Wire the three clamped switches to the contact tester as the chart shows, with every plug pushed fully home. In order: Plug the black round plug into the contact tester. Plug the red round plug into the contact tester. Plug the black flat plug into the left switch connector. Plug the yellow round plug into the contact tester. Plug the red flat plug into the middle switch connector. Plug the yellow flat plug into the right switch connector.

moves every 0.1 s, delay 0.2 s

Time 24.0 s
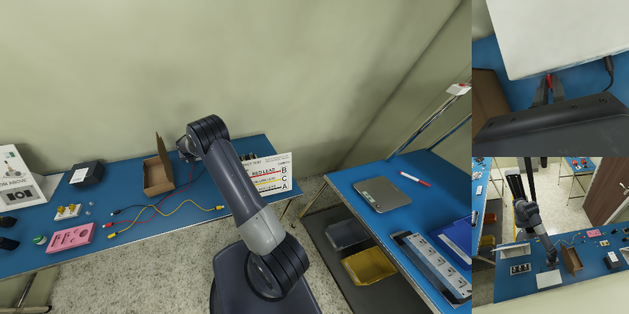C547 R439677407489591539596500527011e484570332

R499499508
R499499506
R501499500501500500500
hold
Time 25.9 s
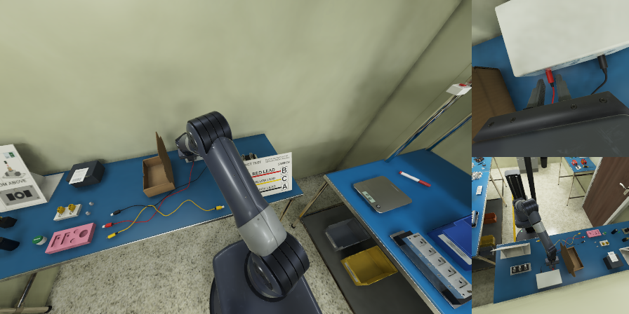C547 R440671403487591539597503525025e488561326

R516482446489511510500
R513485440488512510500
R507487438487512510500
R501491437486512510500
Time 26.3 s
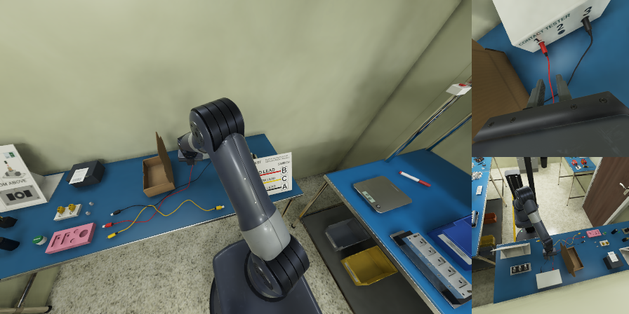C547 R446662381479594529598518510025e496547314

R496497438486512510500
R491500438485512509500
R486501437485512509500
R478501441485512508500
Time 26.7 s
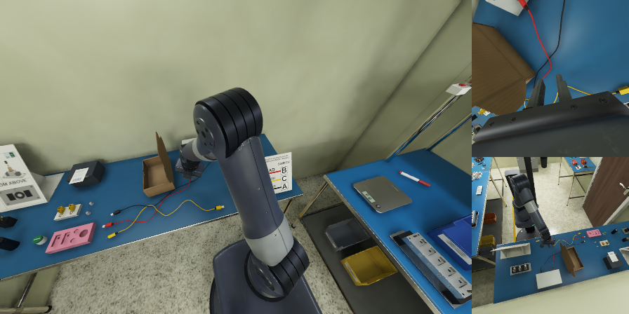C547 R445659354469594515594533487025e500539303

R470501447485512508500
R460503457484511508500
R451505466483511507500
R443506474483511506500
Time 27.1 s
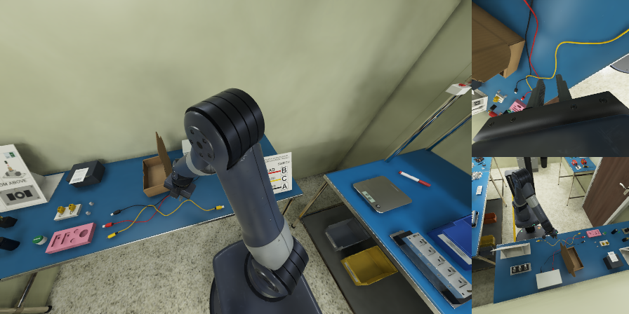C547 R434660330460591502585538463025e496539298

R439505481483511506500
R438504486483511506500
R439504491483511506500
R440505497483510505504
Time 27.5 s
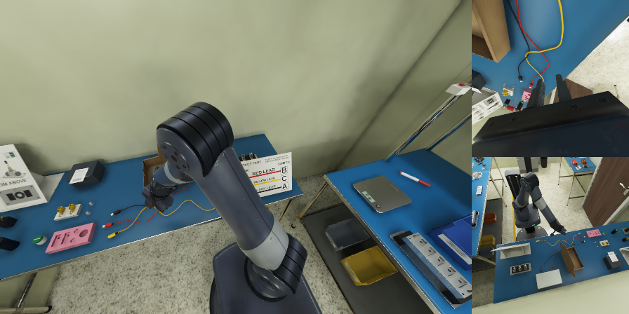C547 R409662320451586487573533440025e482548300

R440506504483510505500
R442508509482510504500
R446512512482509504500
R453514515484508503500
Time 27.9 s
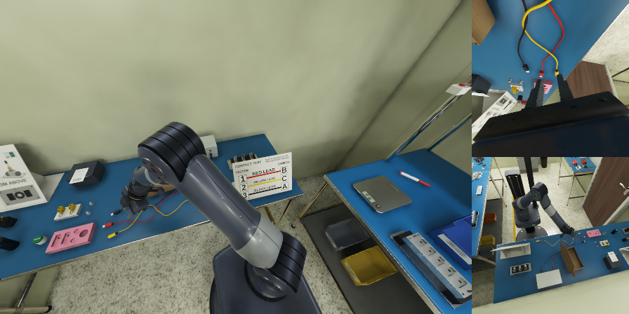C547 R382665320443578474561519423029e468563306

R463515518486507503500
R474513517490505502503
R485509512494503502500
R493504506
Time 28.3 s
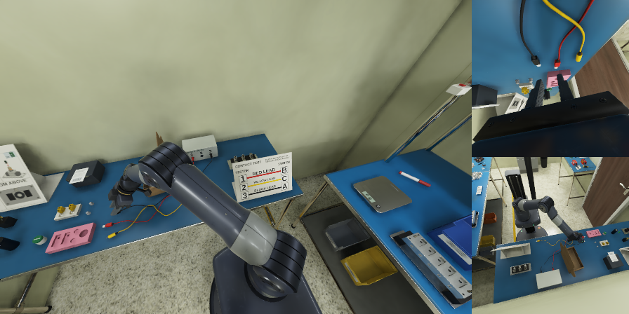C547 R364671327437569464551503414032e459582313

hold
R501500500
hold
hold
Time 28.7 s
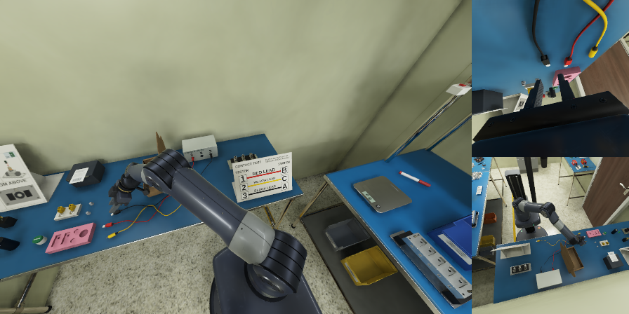C547 R361673329436567463550500413032e458585315

hold
hold
hold
R500499499
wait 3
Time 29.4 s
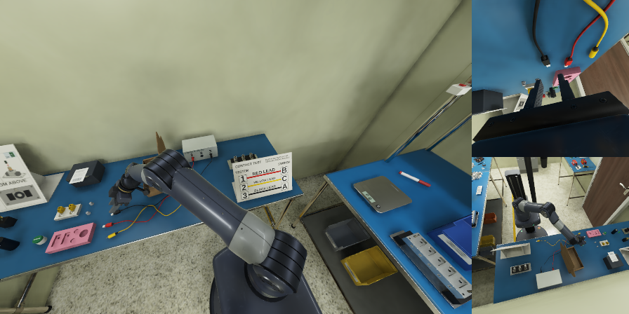C547 R361673329435567463550500413032e458585315

R502506499500501500490
R502514500500502500500
R502520500500503500500
R501520500
R502516499
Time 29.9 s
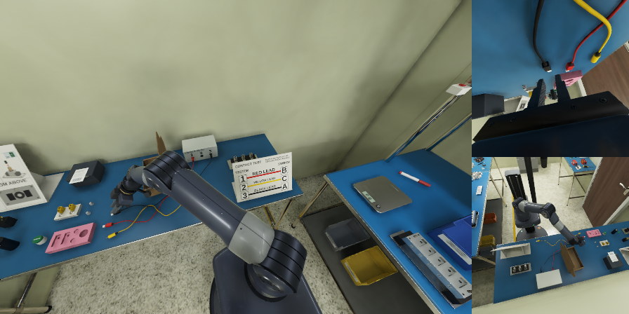C547 R361679329435567465548500412022e457588315

R502509499
hold
R501500500
hold
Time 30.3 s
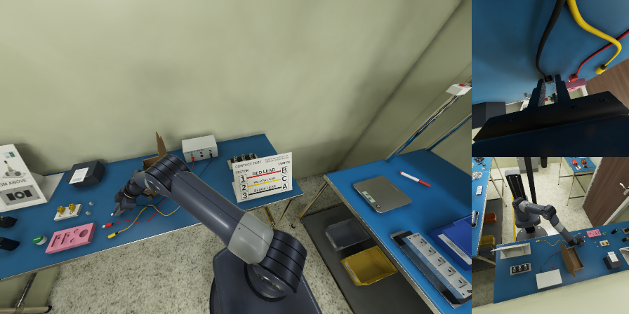C547 R361684329434567465547500412022e456591315

hold
R501499500500500500478
hold
hold
hold
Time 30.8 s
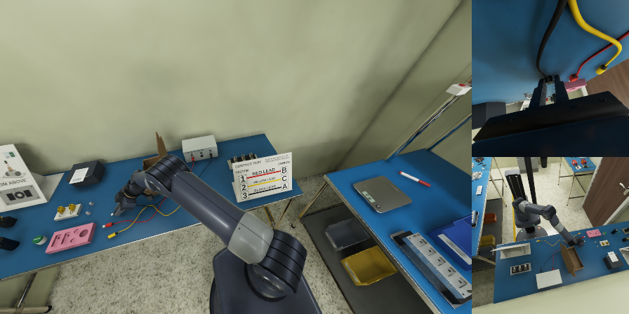C547 R361684329435567465547500412014e456591316

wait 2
R503495497501499500500
R505490496503498501500
R510484495507496502500
R516481493511493502500
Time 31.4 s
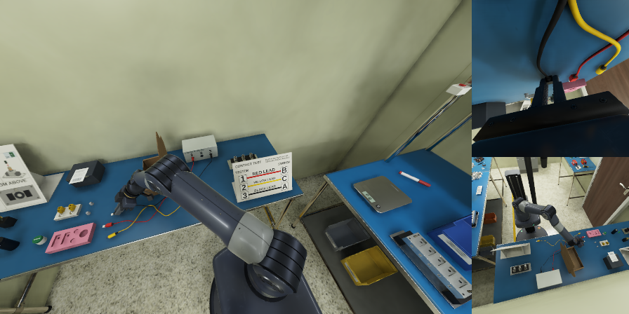C547 R362683329435567465548501412013e457589315

R522481491516490501500
R525483490520488501500
R528485492522487501500
R531488495522486501500
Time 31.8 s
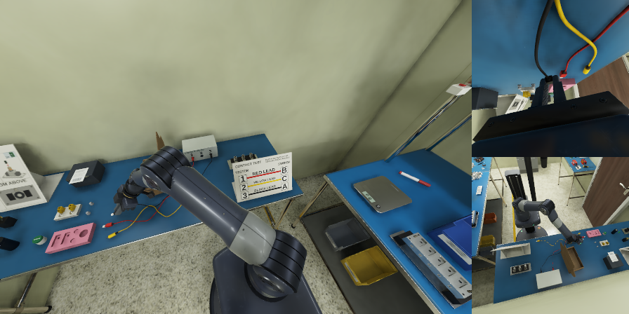C547 R369676326437572471558519421013e462574310

R535489496521484502500
R538489498521484503500
R541490500520483504500
R544492501520482504500
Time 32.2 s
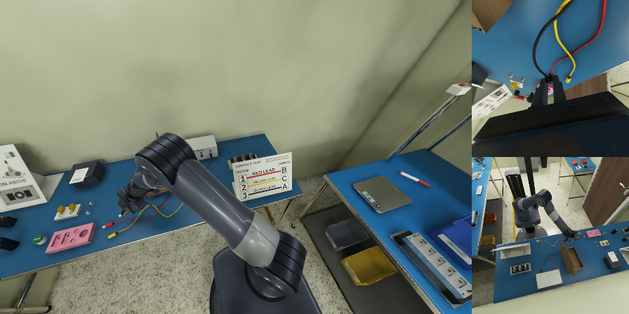C547 R383670324439578482572544446013e470561305

R544494503519482504500
R543494504519481503500
R542494507519480502500
R542494509518480502500
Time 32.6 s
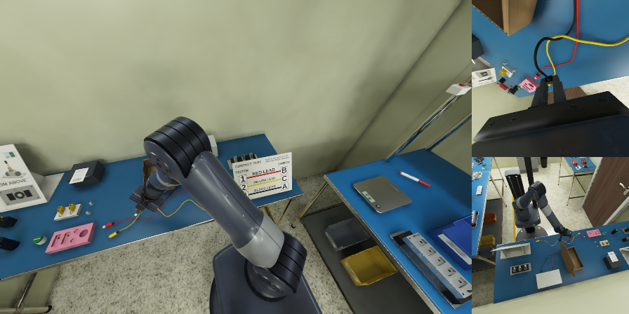C547 R402667324438578490578560482013e480551304

R543494512517479502500
R542494515517479502500
R539494518517479501500
R536494523516479499500
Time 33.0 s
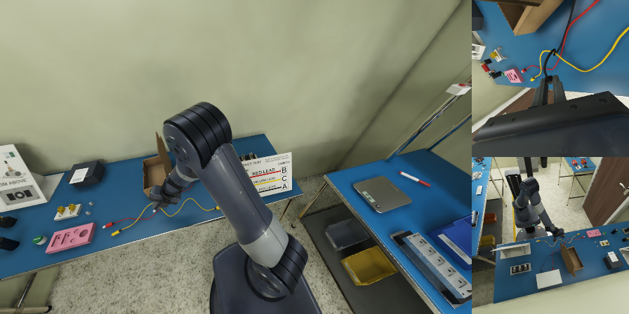C547 R420665329438578492575562523013e490545306

R532493531515478498500
R526492538514477497500
R523492542513477496500
R522492544512477496500
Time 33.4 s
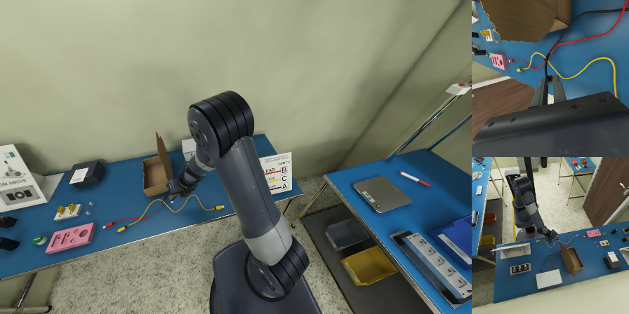C547 R435662341442581491562551560013e499544311

R523493545511476497500
R525495546511477499500
R529497546512477503500
R532497543512478506500
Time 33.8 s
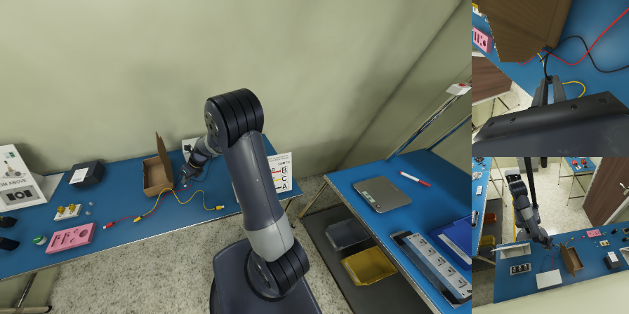C547 R445659360450586486536535586013e503547320

R534496542512479508500
R536496541512479509500
R538498538512481509500
R540499535511484509500
